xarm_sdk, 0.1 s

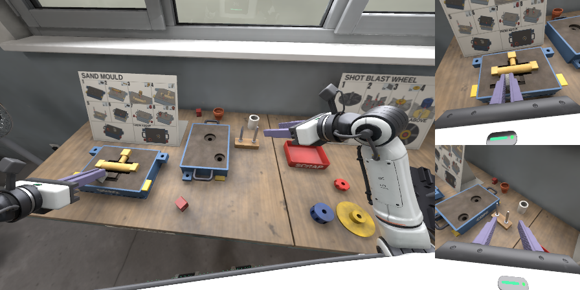R 504 -249 167, 70 30 -64, 40 -92 0, 60. L 438 361 90, 75 -16 -65, -21 -98 0, 11. Base. Head -6 48. Camera 148 -8 513, 66 -7 -75, -10 -99 0
right.set_servo_cartesian([504.1, -248.7, 167.3, -179.9, -49.9, 23.2])
right.set_gripper_position(401)
left.set_servo_cartesian([438.2, 361.5, 90.2, 179.8, -49.7, -12.2])
left.set_gripper_position(73)
base.move(0.0, 0.0, 0.0)
head.move(-6.0, 48.5)

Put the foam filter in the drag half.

left.set_servo_cartesian([438.2, 361.5, 86.2, 179.8, -49.7, -12.2])
left.set_gripper_position(54)
